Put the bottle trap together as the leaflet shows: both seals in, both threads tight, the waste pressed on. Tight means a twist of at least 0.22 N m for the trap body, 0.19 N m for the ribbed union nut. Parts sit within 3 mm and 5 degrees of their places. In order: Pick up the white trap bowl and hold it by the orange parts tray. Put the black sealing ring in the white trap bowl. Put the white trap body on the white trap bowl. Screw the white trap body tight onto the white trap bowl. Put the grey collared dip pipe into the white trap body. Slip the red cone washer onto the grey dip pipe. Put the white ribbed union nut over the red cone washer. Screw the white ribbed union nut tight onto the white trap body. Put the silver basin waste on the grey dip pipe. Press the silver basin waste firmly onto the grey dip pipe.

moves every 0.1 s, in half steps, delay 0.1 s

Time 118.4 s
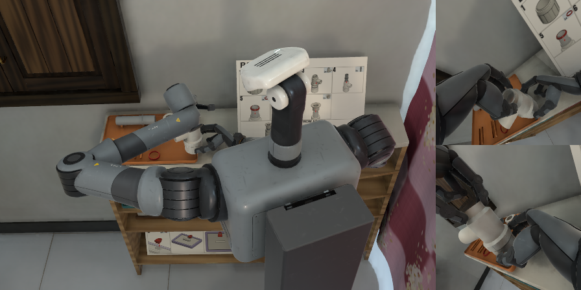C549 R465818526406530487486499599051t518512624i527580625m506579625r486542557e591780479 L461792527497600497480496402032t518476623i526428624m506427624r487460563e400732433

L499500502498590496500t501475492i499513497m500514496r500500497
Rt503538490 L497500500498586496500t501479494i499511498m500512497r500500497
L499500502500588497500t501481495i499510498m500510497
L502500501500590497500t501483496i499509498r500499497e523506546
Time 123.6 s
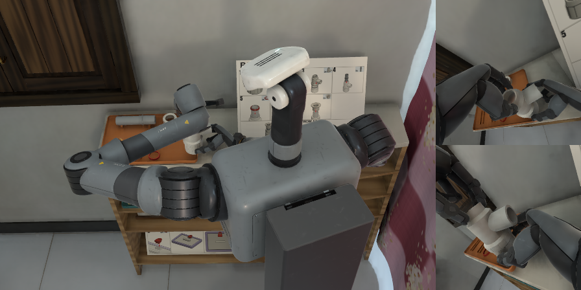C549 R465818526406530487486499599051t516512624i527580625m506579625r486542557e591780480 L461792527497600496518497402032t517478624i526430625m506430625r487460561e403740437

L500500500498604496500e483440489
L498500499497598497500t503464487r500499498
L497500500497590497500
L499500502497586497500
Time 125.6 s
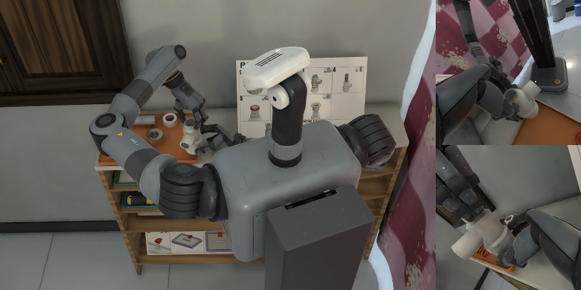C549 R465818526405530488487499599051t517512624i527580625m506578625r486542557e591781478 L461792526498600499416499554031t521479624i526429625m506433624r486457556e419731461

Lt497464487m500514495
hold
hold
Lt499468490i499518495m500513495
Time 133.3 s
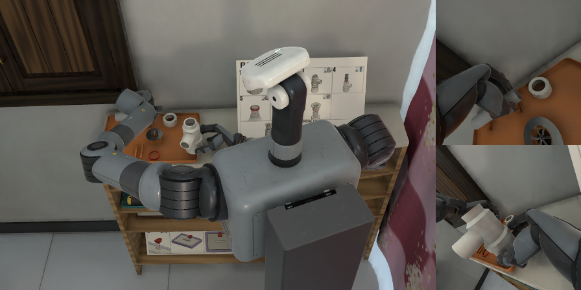C549 R465818526405530488487499599051t517512624i527580625m506579625r486542557e591781478 L420816563504599512499512401024t516473623i525432624m506432625r486457556e411742448

L545410457499498452500t504472490
L546406452498498443500
L546408450499500436500
L544414451499500433500
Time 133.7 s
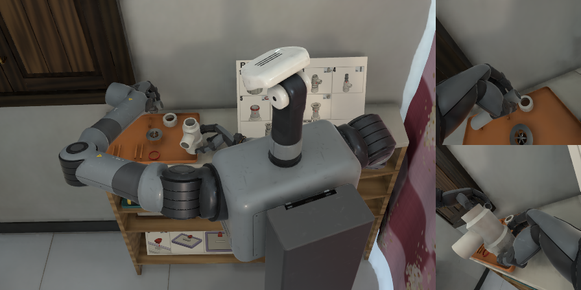C549 R465818526405530488487499599051t517512624i527580625m506579625r486542557e591781479 L431794554541590512505511401024t517473623i525433624m506432625r486457556e400732435

L543416453499500433500
L540418453500500432500
L542420451499500431500
L544420451499500431500
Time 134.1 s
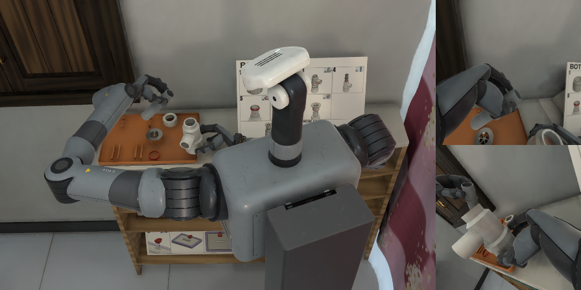C549 R465818526405530488487499599051t517512624i527580625m506579625r486542557e591781479 L441778545575565513510508401024t517473623i525433624m506432625r486457556e398734426

L546422450500500432500
L545426447501498435500e506556444
L543448447500498442500e517574443
L537480450499500455500e527586447
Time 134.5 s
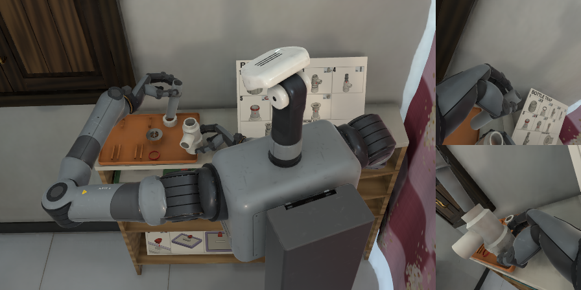C549 R465818526405530488487499599051t517512624i527580625m506579625r486542557e591781478 L452759534596523514514503401024t517473623i525433624m506433625r486457556e397742414

L521508466499500470500e531580464
L507526485501500483500e531566482
L503522497e522540495
R500500500 L502512501500502497500e511518499
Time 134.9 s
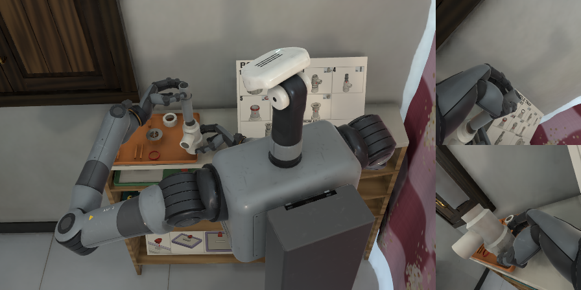C549 R465818526405530488487499599051t517512624i527580625m506579625r486542557e591781478 L457759526599499515515500401024t517473623i525433624m506433625r486457556e404759405

hold
hold
hold
hold
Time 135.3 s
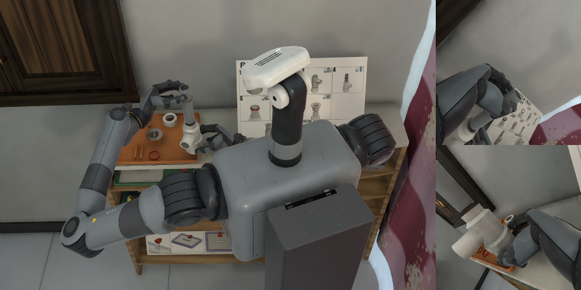C549 R465818526405530488487499599051t517512624i527580625m506579625r486542557e591781478 L457760526599498514514499401024t517473623i525433624m506433625r486457556e404760406

hold
L501504498
L500508497
L500510497
L501508498
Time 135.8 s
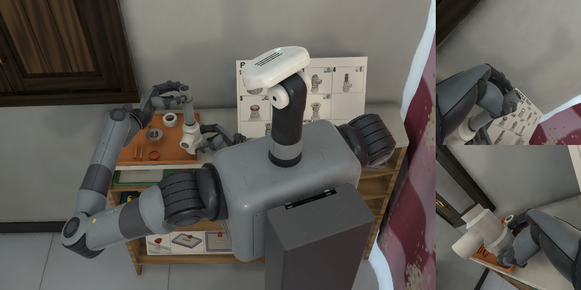C549 R465818526405530488487499599051t517512624i527580625m506579625r486542557e591781478 L457761526599498514514499401024t517473623i525433624m506433625r486457556e405760406

L501508498
L501510498
L501510498
L500508500
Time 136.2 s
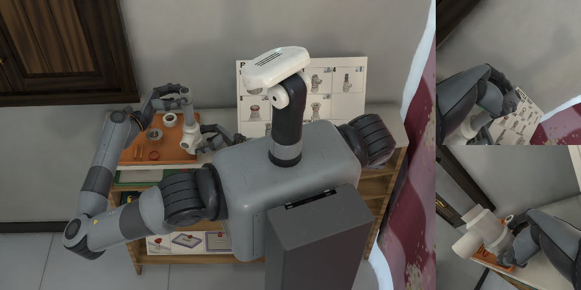C549 R465818526405530488487499599051t516512624i527580625m506579625r486542557e591781478 L457763526599498514514499401024t517473623i525433624m506433625r486457556e405761405

hold
L500500500
hold
hold
L502518501
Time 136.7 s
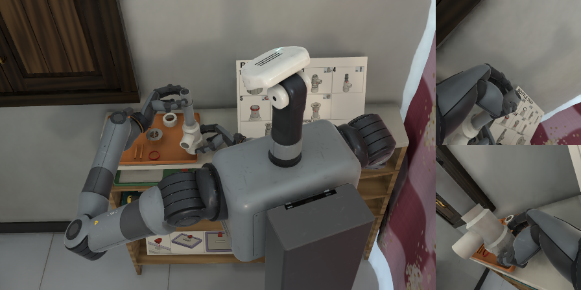C549 R465818526405530488487499599051t516512624i527580625m506579625r486542557e591781478 L457764526599498514514499401024t517473623i525433624m506433625r486457556e406762405

L502538501
L501548498
Rt506538490i499481496m499483495 L501552498
L501554498
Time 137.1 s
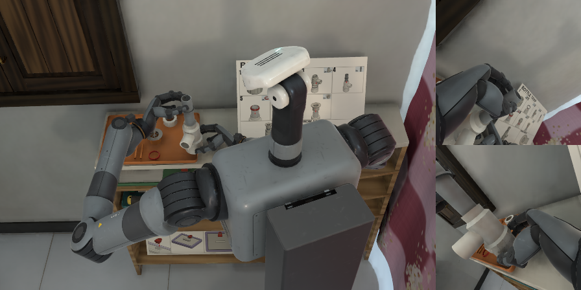C549 R465818526405530488487499599051t516512624i527580625m506579625r486542557e591781478 L457772526599498514514499401024t517473623i525433624m506433625r486457556e408766406

L501554498
L502546501e513516503
L502538501
L500524500
